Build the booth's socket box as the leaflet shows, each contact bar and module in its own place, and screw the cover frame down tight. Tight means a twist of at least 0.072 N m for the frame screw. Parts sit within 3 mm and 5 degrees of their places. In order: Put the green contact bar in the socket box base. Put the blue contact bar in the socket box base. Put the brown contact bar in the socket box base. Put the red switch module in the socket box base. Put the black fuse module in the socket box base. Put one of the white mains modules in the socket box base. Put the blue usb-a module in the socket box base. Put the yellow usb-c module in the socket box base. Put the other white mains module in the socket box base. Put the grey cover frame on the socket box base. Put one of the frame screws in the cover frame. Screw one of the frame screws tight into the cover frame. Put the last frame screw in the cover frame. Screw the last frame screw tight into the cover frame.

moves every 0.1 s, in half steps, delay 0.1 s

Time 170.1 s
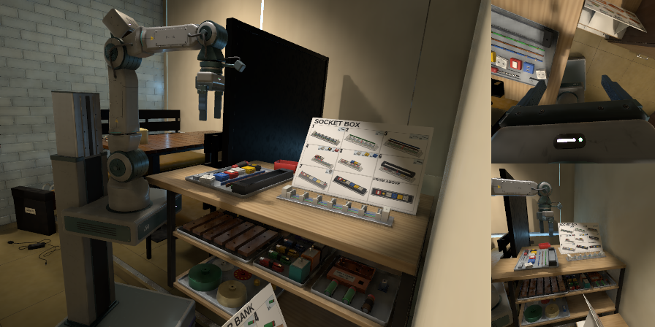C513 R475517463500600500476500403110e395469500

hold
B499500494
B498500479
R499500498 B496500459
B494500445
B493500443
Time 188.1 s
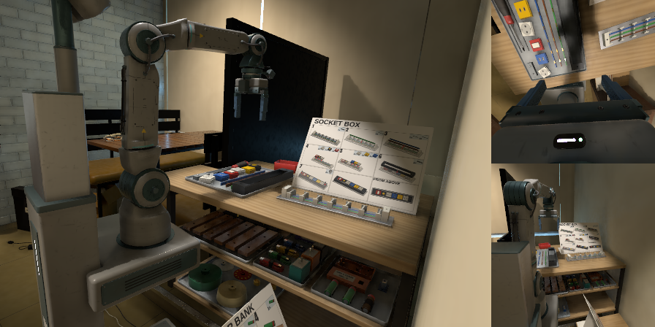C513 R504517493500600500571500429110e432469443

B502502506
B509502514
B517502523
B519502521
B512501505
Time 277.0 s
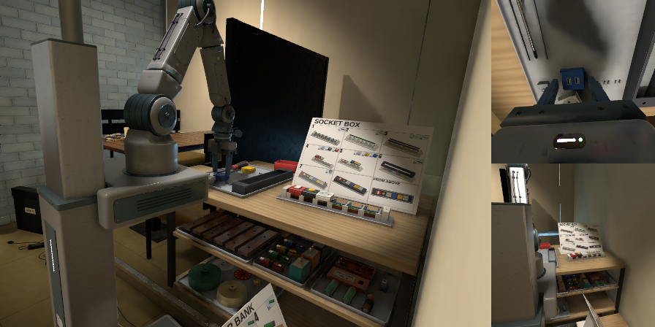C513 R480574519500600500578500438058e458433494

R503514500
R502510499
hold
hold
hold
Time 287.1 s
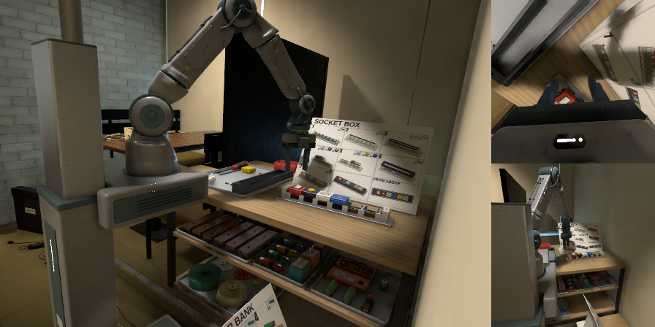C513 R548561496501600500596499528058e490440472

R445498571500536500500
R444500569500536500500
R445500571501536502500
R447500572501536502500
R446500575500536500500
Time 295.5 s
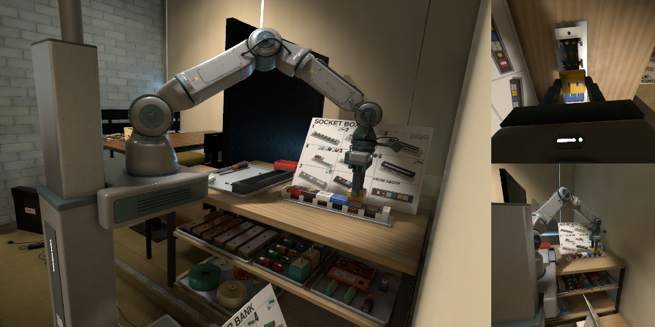C513 R586565449500600500446500416048e512464471

R499510498
R499510498
R500510500
R501510502
R501510502
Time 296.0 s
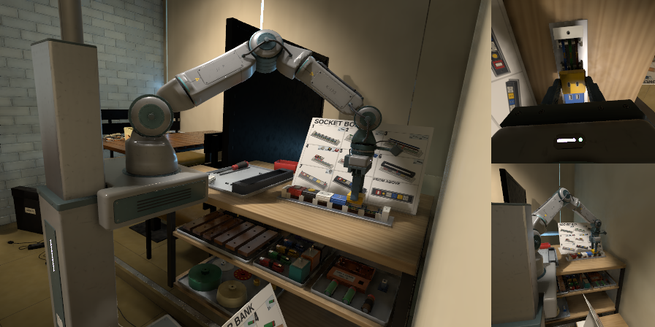C513 R586568448500600500446500416048e513465471

R500510500
R500510500
R500510500
R500512500
R500512500
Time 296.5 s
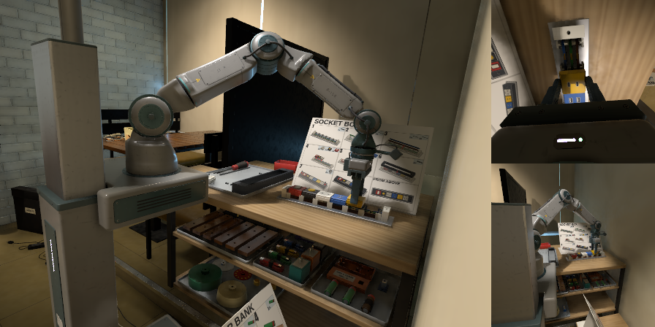C513 R587571448500600500446500416048e514467471

R500510500
R500510500
R500510500
R500508500
hold
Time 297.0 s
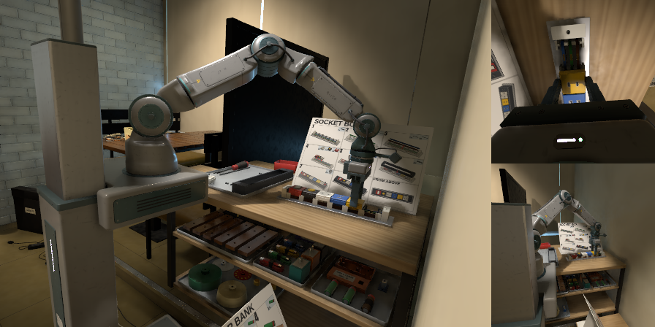C513 R586573448500600500446500416048e515468471

R500500500
hold
hold
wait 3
R500500500500500500515
R500500500500500500507
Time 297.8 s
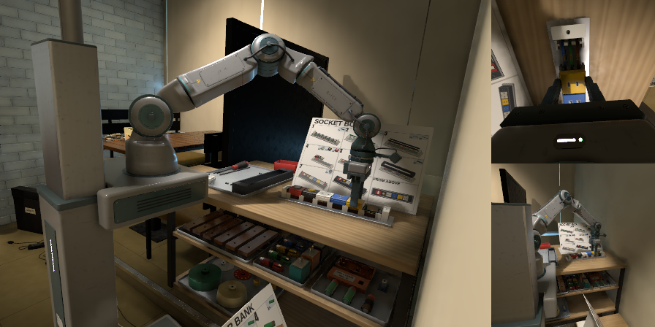C513 R586573448500600500446500416048e515468471

hold
hold
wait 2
R500484500
R500468500
R494450502
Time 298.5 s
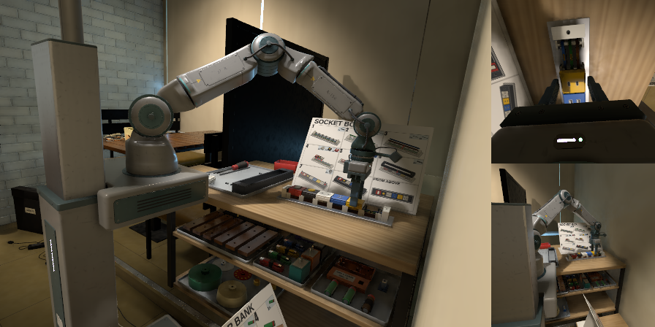C513 R586572448500600500446500416055e515468471

R485446506500496500500
R468452517500486500500
R447468527501476502500
R429486535501470502500
R418498541500466500500
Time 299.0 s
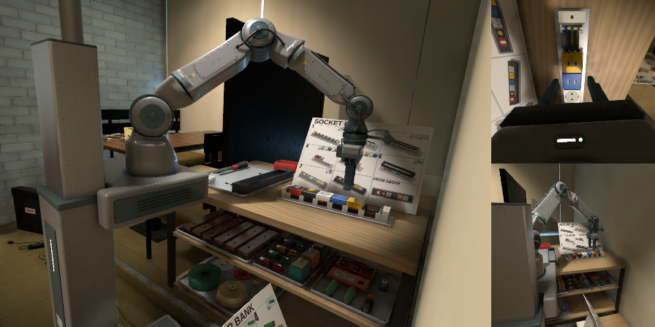C513 R579561452500600500456500410055e508457472

R412502543500464500500
R414500542498462501500
R417500539498464501500
R418502541500464500500
R415502540501464502500
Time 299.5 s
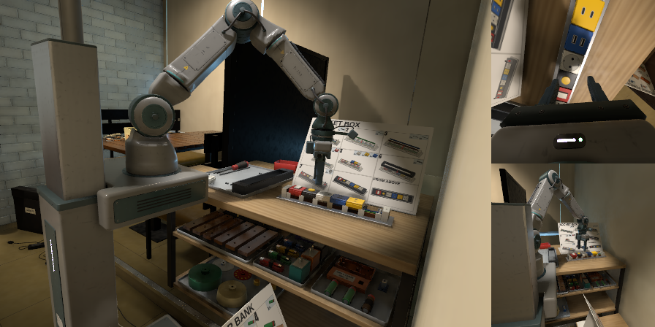C513 R558561463501600500486500401055e494445475

R416500538501464502500
R417500539500464500500
R419500538500464500500
R417500542498464501500
R415500540498464501500
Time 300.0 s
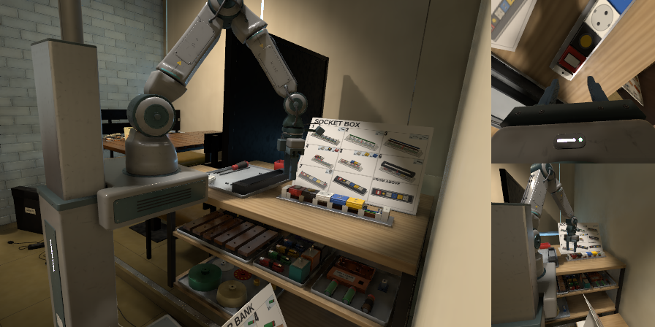C513 R537561473501600500518500402055e482435474

R414500542500464500500
R414500539501464502500
R415498540501464502500
R415496543501464502500
R415498543500462500500
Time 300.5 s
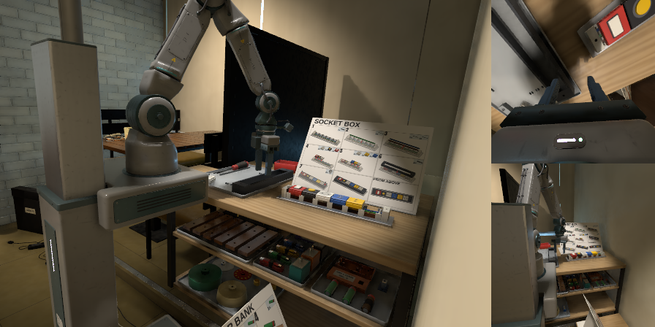C513 R516561483500600500548500412055e470429473

R415500540500464500500
R418502541500464500500
R418502541498464501500
R417502542498464501500
R417500542501464502500
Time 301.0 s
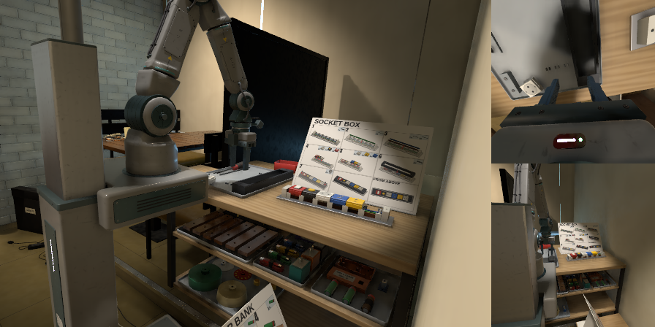C513 R495561494500600500573499432055e459425473

R417500542501464502500
R423498540501466502500
R450500530498478501500
hold
R498500501
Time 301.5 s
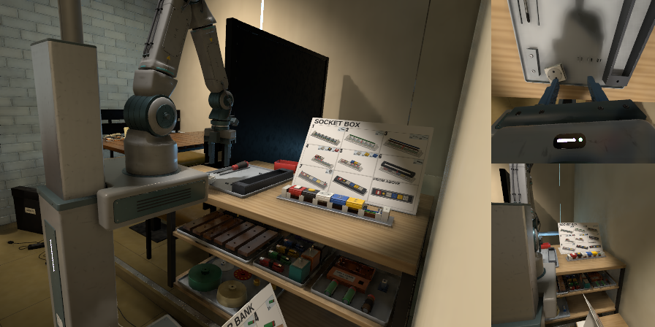C513 R478561503500600499588500452055e451424474

R502500499501500502500
hold
hold
R500498500
hold
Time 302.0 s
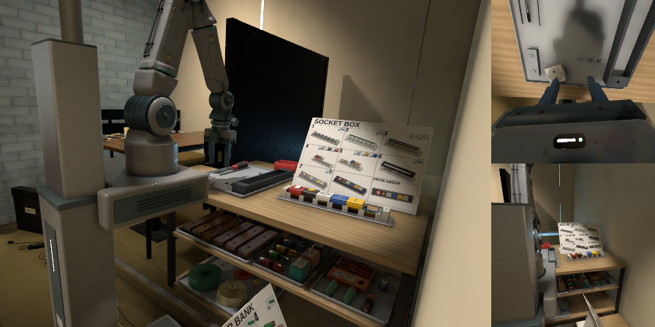C513 R479561503499600500588500452055e451424474

Re488504494
Re483510488
Re482514479
R500498500e484516472
Re482522466
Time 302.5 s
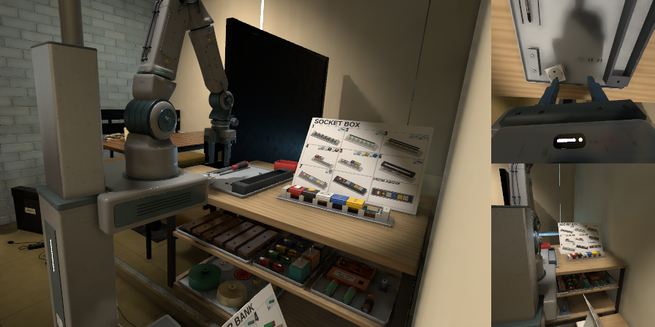C513 R478561503499600500588500452055e449426472

Re479526461
Re477530460
Re478534457
Re478538457
Re478540457
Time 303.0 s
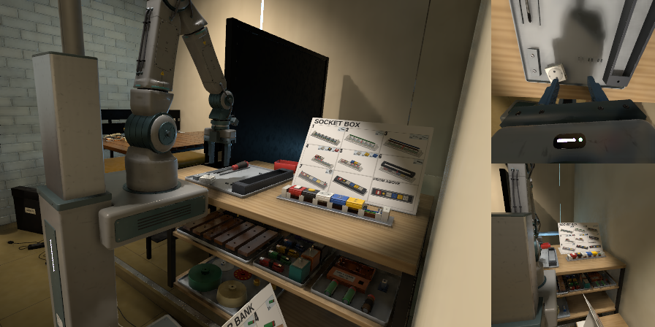C513 R478561503500600500588500452055e444432463

Re479540458
Re481542462
Re483542463
Re482542466
Re486540471
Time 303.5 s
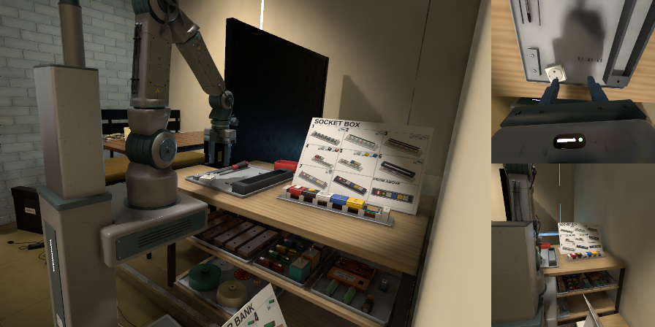C513 R478561503499600500588500452055e438443452

Re487536475
R500502500e490530480
Re494526485
hold
Re495514494
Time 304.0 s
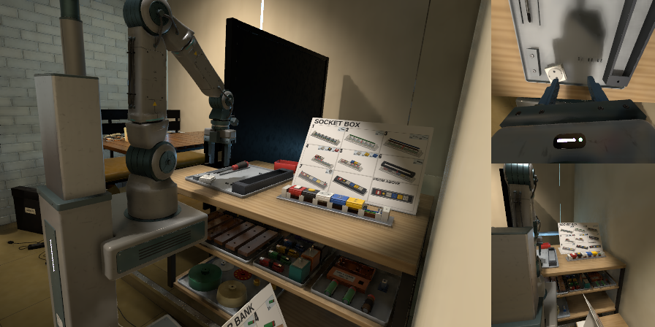C513 R478561503499600500588500452055e435451446

hold
hold
hold
hold
hold
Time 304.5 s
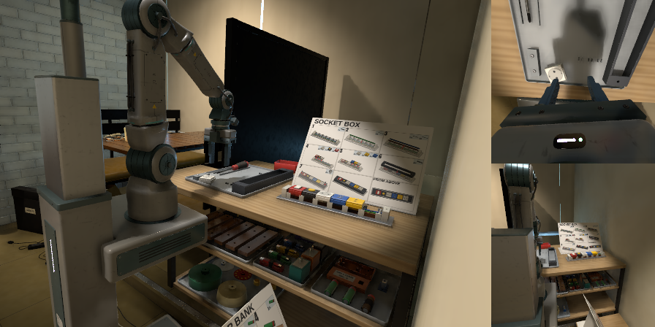C513 R478561503499600500588500452055e435453445

R490506503500496500500
R480510507500490500500
R467514512500484500500
R459516515500480500500
R458524517500480500500
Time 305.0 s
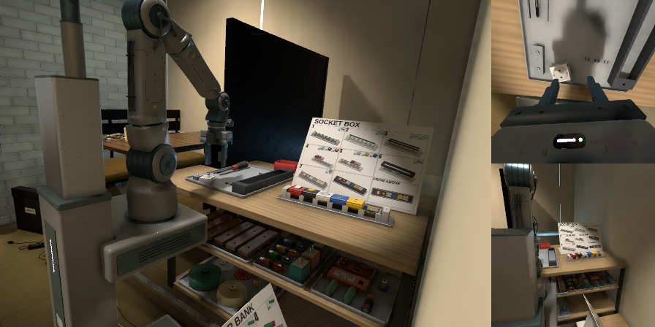C513 R474563505499600500591500459055e435453445

R464530515502484499500
R477532510502490499500
R490530503
hold
R502508499
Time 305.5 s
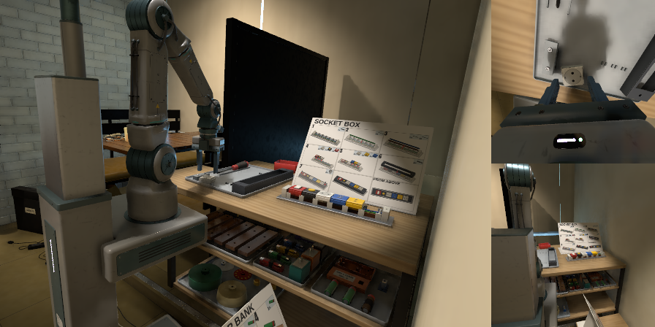C513 R467570507500600500595500468055e436453449

R502500499500500500500
hold
hold
R498506501
R498512501
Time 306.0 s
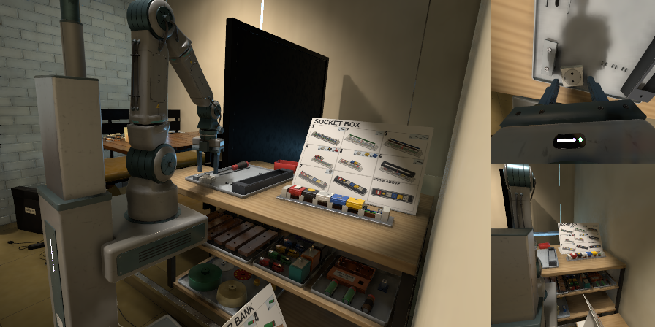C513 R468570507500600500595500468055e436453450

R498518501
R500522500
R501522502
R501520502
R498514501
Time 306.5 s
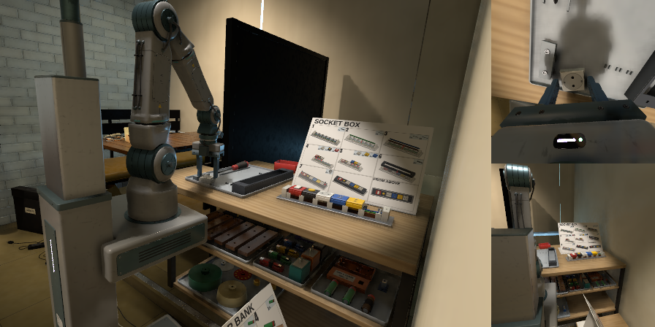C513 R468575508500600500595500468055e438453454

R499508498
hold
R500502500
hold
R500500500500500500460
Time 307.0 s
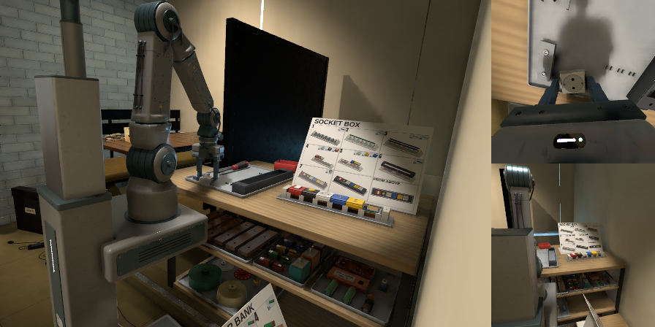C513 R467577508500600500595500468055e438453456

R500500500500500500460
R500500500500502500460
R500500500500500500490
R500498500500500500490
R500500500500500500490
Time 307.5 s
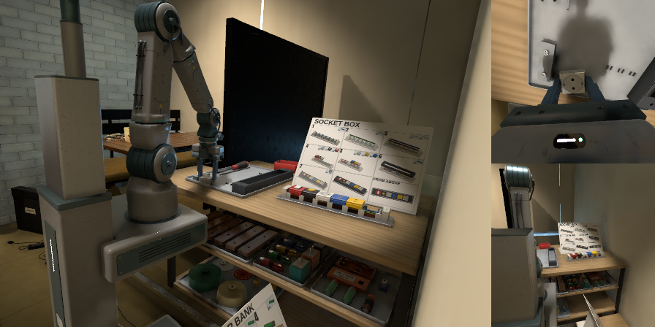C513 R467577508500600500595500468048e438453456

R500500500
hold
hold
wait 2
R500486500
R500468500
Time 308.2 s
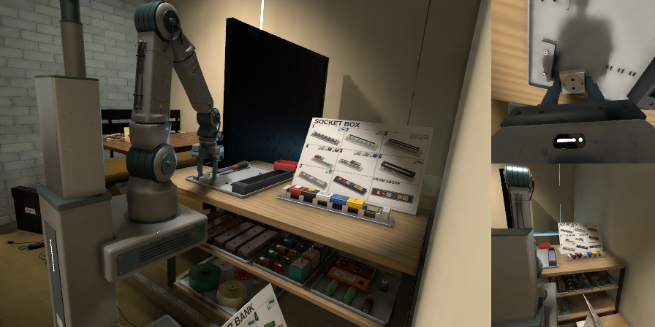C513 R467577508500600500595500468048e438453456

R500446500
R503434498
R520438490498508501500
R538452481498516501500
R561474472500524500500
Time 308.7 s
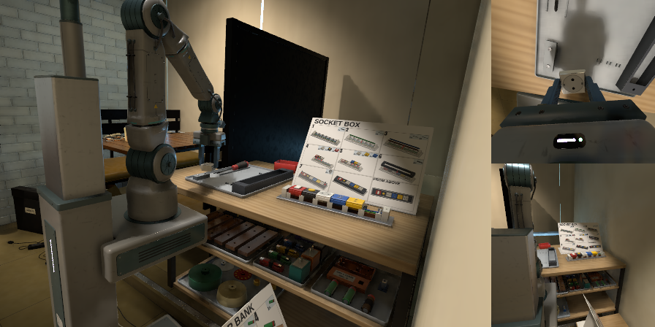C513 R470563506500600500594500465048e434453446

R577490463500530500500
R585500457500534500500
R585502457499534498500
R585500457499534498500
R585498457499534498500
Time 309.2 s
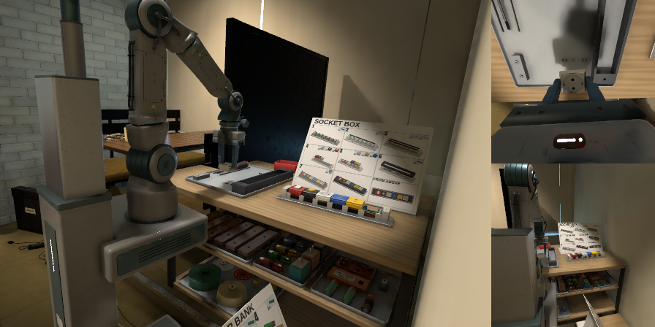C513 R489561497500600500581500442048e436453446

R586498458499534498500
R586498458499534498500
R586498458500534500500
R585498457500534500500
R583498458500534500500
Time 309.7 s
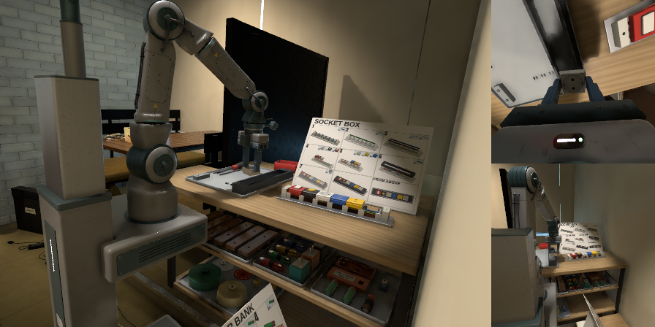C513 R510561486499600500560500420048e443453454

R585500460499534498500
R585500460499534498500
R585502460499534498500
R585500460502534499500
R586500458502534499500
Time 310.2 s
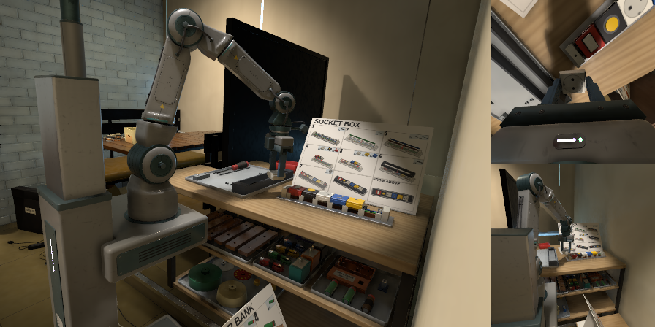C513 R531561475499600499534500406048e456456462

R588498457500534500500
R587498456499534498500e565530531
R585498457499534498500
R583496458499534498500
R583498458500534500500
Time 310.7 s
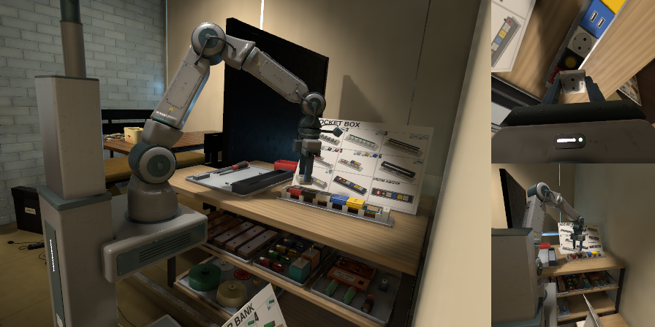C513 R552560464499600500505500400048e472463470

R583500458502534499500
R583502461500534497500
R583500461499534498500
R584498462500534500500
R586498461500534500500
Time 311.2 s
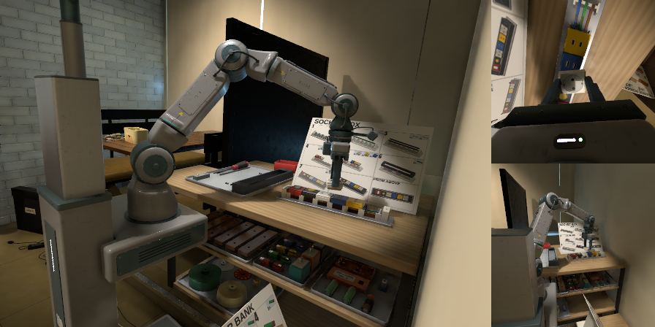C513 R571560455500600500478500402048e489473471

R585498460500534497500
R583500461500532497500
R573508464500528500500
R560516470500522500500
R536522481499514498500
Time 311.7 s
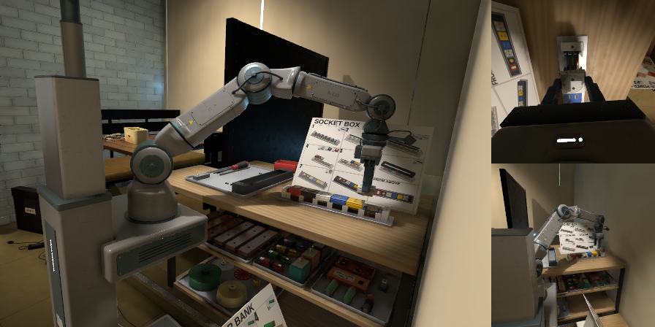C513 R593561444499600500450499413048e507489466

R514522492500506497500
R503516498
R500508500
hold
hold
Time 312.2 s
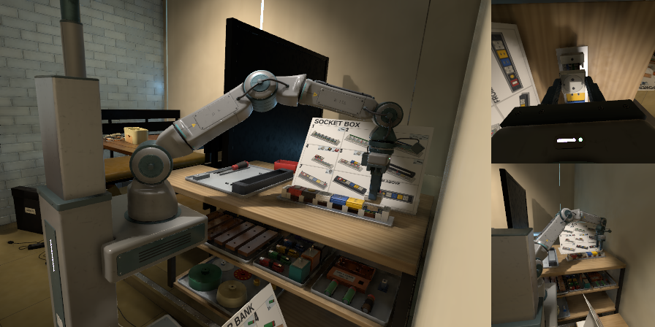C513 R596565443500600500446500416048e512494464

hold
R499502498
R499506498500502500500
R497510500
R497512500
R499512498
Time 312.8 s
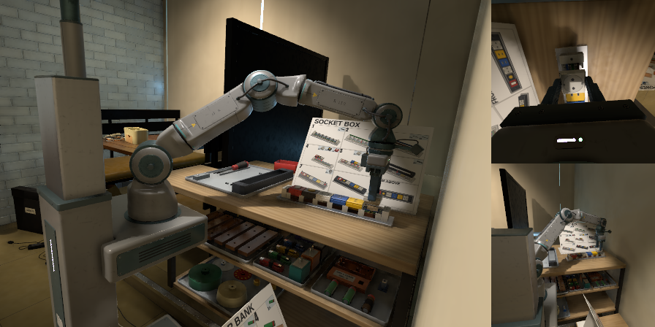C513 R596566443500600500446500416048e512494464

R499510498
R500512500
R500512500
R500512500
R500510500
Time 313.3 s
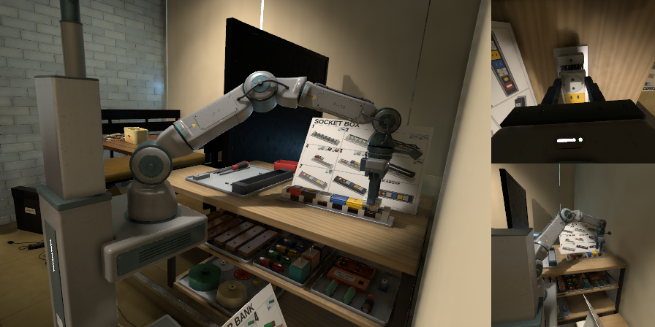C513 R596569442500600500446500416048e512495465

R498510501
R498510501
R498510501
R500510500
R498514501
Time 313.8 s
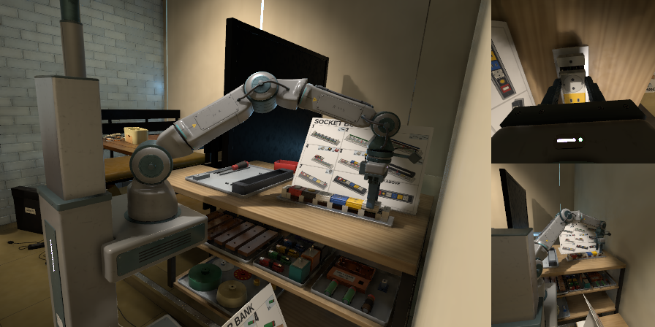C513 R596571442500600500446500416048e512495465

R498518501
R498492501
R498490501
hold
hold
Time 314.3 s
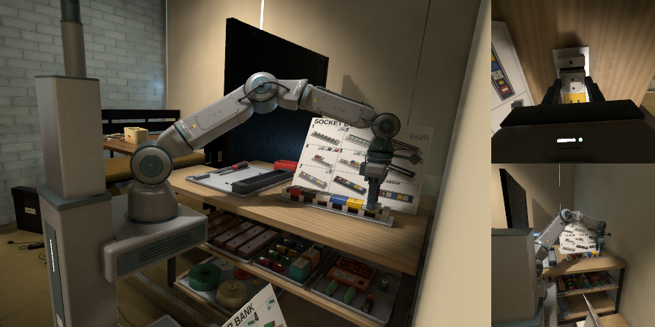C513 R596571442500600500446500416048e512495465

hold
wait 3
R498500501501498502500
R498502501
R498504501
R498506501
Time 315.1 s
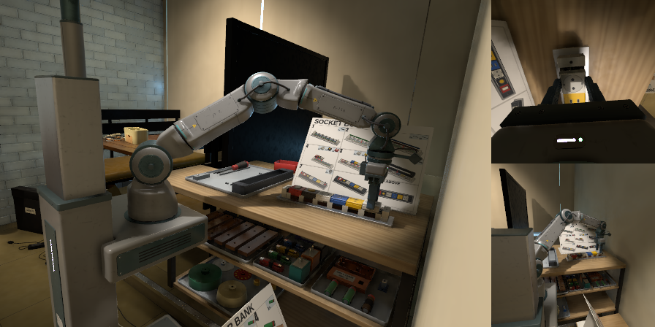C513 R596572442500600500447500415048e513495465

R500506500
R500506500
R500504500
R500506500
hold
R500510500
hold
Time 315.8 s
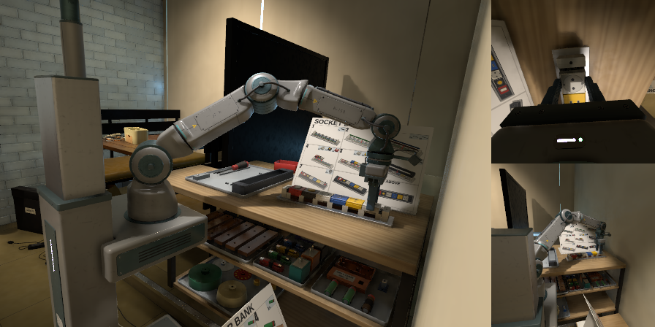C513 R596573442500600500447500415048e513496465

R500500500500500500500
hold
hold
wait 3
R500500500500500500514
R500500500500500500507
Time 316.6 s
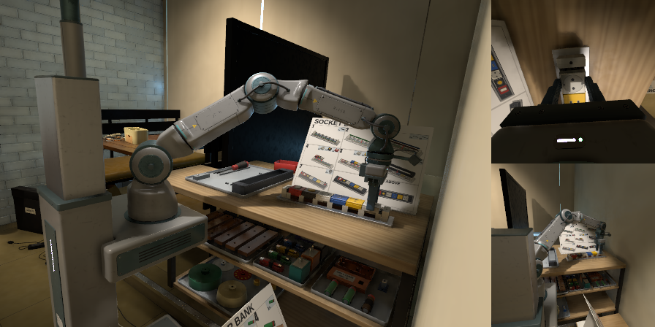C513 R596573442500600500447500415048e513496465

hold
hold
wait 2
R500484500
R498466501
R497446502500498500500
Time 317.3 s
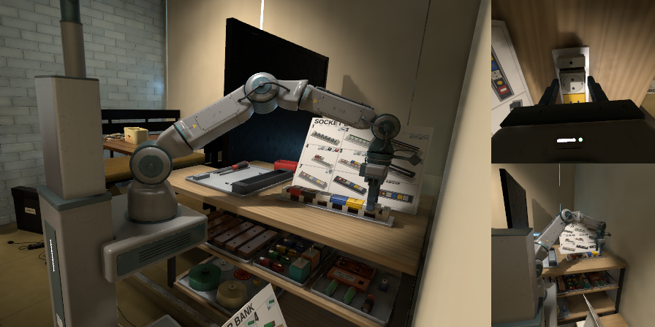C513 R596572442500600500447500415055e513496465

R492442509500494500500
R475454523500486500500
R455470541500478500500
R443486555500470500500
R440492560501464502511
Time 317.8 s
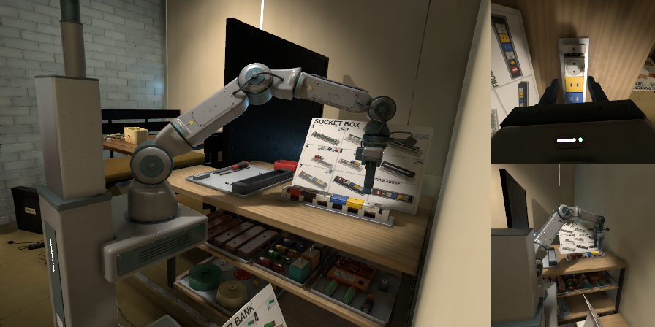C513 R593561445500600500452500412055e506488466

R437500562500462503500
R434500562498462501500
R432500563500462500500
R434500562500464500500
R437502559500464500500
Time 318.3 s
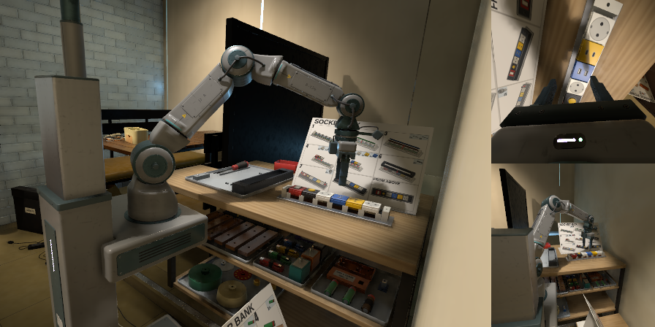C513 R576560462500600500485500401066e492476472

R437502562500464500500
R434500562501464502500
R434498562500464503500
R435498563500462500500
R433498565500462500500
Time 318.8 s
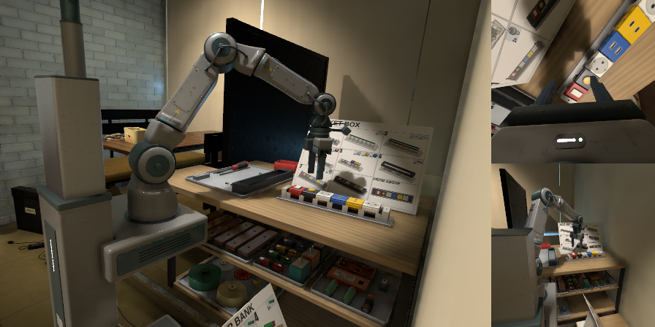C513 R560560478500600500516500401066e479467474

R434498562500464500500
R435498561500464503500
R437500559501462502500
R435502561500462500500
R434502562500464500500
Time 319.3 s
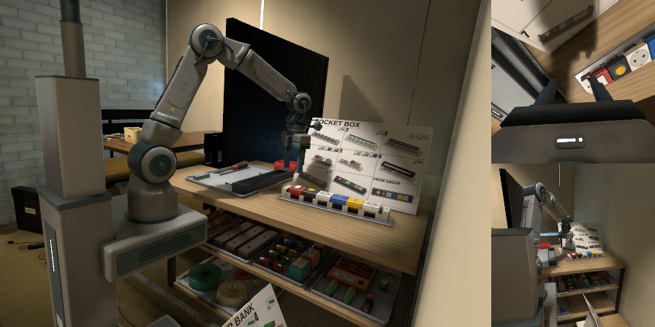C513 R545560492500600500544500410066e467462473

R434500562500464500500
R436500558501464502500
R439504553501466502500
R452518543500472500500
R467532529500480500500
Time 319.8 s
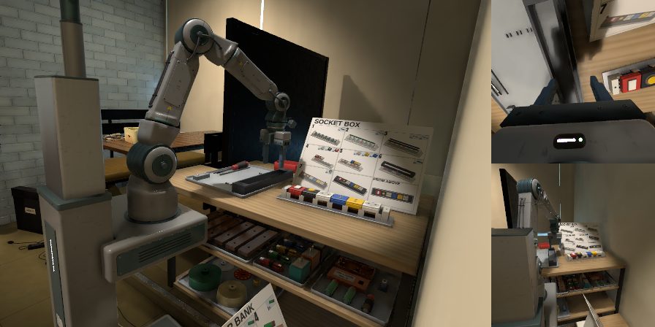C513 R528560508500600500572500431066e459459472

R482540516
R492536506e508508521
R498522501
R500508500500500500500
hold
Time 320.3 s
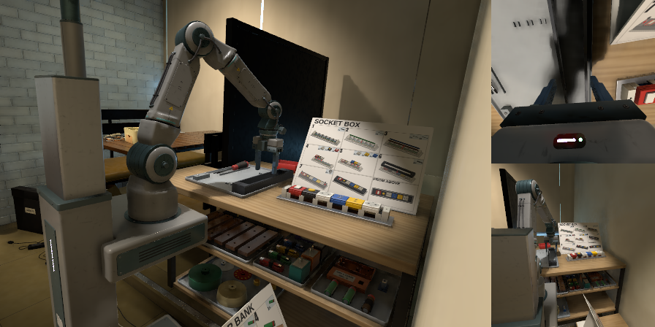C513 R523568513500600500578500437066e460460476

hold
R500500500
R500504500
R502514499
R503520498
R503524498
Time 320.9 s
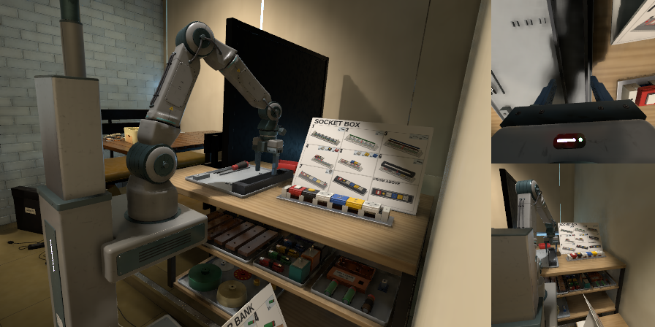C513 R523569512500600500578500437066e460460477

R502522499
R500520500
R500516500
R500512500
hold
